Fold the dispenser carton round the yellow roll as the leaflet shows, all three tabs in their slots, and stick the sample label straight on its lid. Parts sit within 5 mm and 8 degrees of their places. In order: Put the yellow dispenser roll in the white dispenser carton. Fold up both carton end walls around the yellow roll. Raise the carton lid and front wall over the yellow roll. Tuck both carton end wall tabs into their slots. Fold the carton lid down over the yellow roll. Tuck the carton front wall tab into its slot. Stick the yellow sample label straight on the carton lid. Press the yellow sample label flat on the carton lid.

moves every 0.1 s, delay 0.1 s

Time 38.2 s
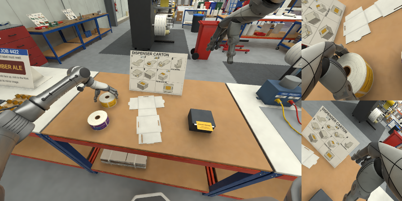C544 R563541356500600499489501599104t509490633i525612635m507613635r489613631e634535303 L423634391494600497409494460103t508514631i525375627m506375627r489379627e380583300

Lt500505496
hold
Lt500498501
Lt500495503
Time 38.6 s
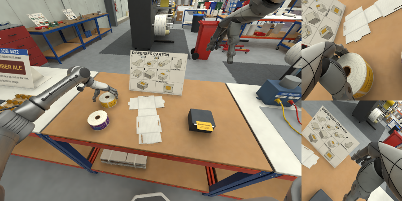C544 R563541356500600499489501599104t509490633i525612635m507613635r489613631e634535303 L423634391494600497409494460103t508519628i525375627m506375627r489379627e380583300

hold
Lt500500499
Lt500503498
hold
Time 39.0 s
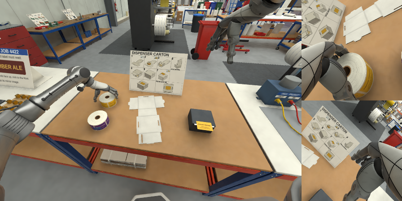C544 R563541356500600499489501599104t509490633i525612635m507613635r489613631e634535303 L423634391494600497409494460103t508515630i525375627m506375627r489379627e380583300

Lt500498502
Lt500496503
Lt501495503
Lt500502499
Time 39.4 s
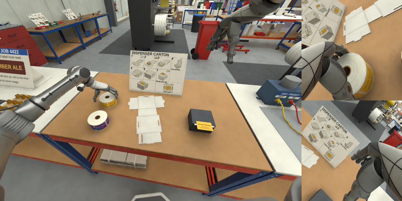C544 R563541356500600499489501599104t509490633i525612635m507613635r489613631e634535303 L423634391494600497409494460103t508516630i525375627m506375627r489379627e380583300

Lt499506496
hold
Lt500502498
Lt500497501
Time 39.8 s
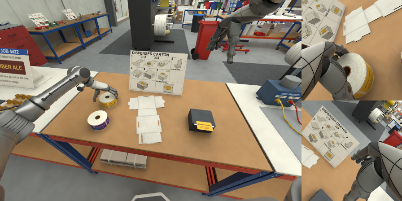C544 R563541356500600499489501599104t509490633i525612635m507613635r489613631e634535303 L423634391494600497408494460103t508519628i525375627m506375627r489379627e380583300

Lt500496503
Lt500496503
Lt500497502
Lt500503499
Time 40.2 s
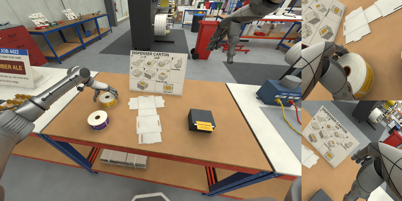C544 R563541356500600499489501599104t509490633i525612635m507613635r489613631e634535303 L423634391494600497409494460103t508517630i525375627m506375627r489379627e380583300

Lt501495502
Lt501496502
Lt501489503
Lt503479505
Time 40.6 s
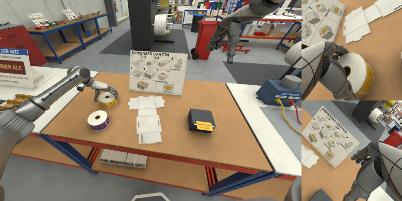C544 R563541356500600499489501599104t509490633i525612635m507613635r489613631e634535303 L423634391494600497409494460103t508513632i525375627m506375627r489379627e380583300

Lt503476505
Lt504476504
Lt504476502
Lt504476501
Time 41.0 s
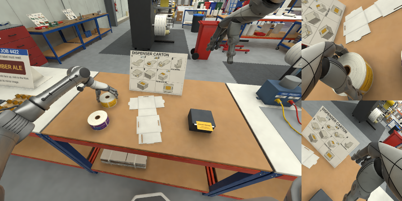C544 R563541356500600499489501599104t509490633i525612635m507613635r489613631e634535303 L422634391494600497409494460102t511493636i525374627m506373627r489377626e380583300

Lt504475501r500503501
Lt504475501
Lr500505502
Lt504475500i500503502
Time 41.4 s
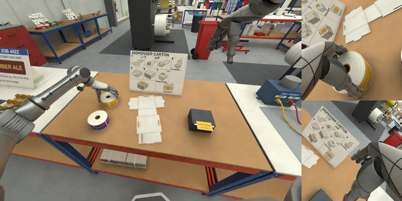C544 R563541356500600499489501599104t509490633i525612635m507613635r489613631e634535303 L422633391494600497409493460102t512489637i525371625m506370626r488374625e380583301

Lt504475500
L501500499
L501498499
L501496499
L500494500
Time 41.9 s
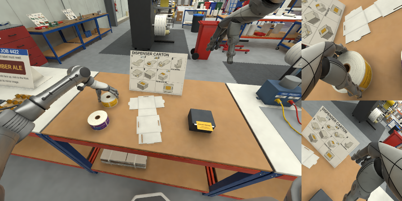C544 R563541356500600499489501599104t509490633i525612635m507613635r489613631e634535303 L422633391493600497409493460102t512488637i525370625m506369626r488373625e380583301

L500493500
L500492499
L500492498
L500492498
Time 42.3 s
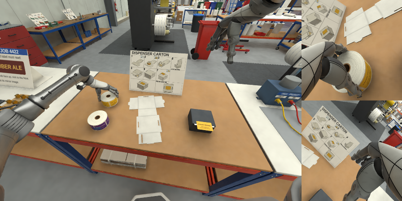C544 R563541356500600499489501599104t509490633i525612635m507613635r489613631e634535302 L423631391494600497409493460102t512487638i525369624m506368625r488372624e380582301

L500493499
L500494499
hold
hold
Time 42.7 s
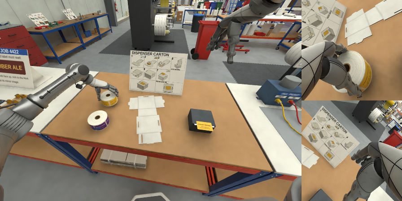C544 R563541356500600499489501599104t509490633i525612635m507613635r489613631e634535302 L423630391494600497409493460102t512487638i525369624m506368625r488372624e379582301

hold
L504497499
L508496499
L514495498501501500500
L518495498
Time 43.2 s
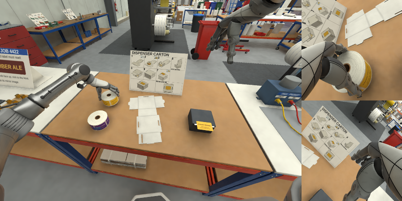C544 R563541356500600499489501599104t509490633i525612635m507613635r489613631e634535302 L425629391494600497409493460102t512487638i525369624m506368625r488372624e380582301

L521496498500502499500
L522497498500502499500
L522497499
L521497499501501500500
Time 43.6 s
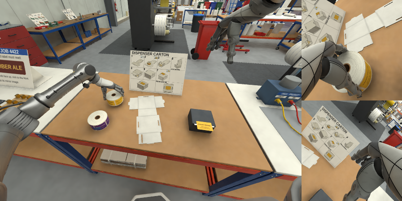C544 R563541356500600499489501599104t509490633i525612635m507613635r489613631e634535302 L434629391494600497408494462102t512487638i525369624m506368625r488372624e382582303

L522498499500502500500e511499509
L523498499500502499500
L524497499501502499500
L525498498
